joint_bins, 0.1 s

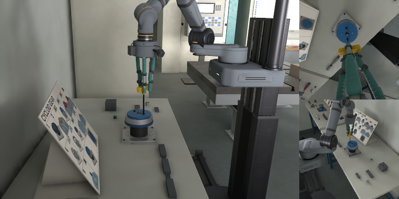R joints 22 -63 32 96 -16 61 33, 497 198 226, 0 0 -100, -14 -99 0, 30. Torso joints 835. Base. Camera 558 1329 532, -7 -95 -30, -100 7 2

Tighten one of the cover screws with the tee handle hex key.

128 129 128 128 129 128 133 40 128 128 128 128
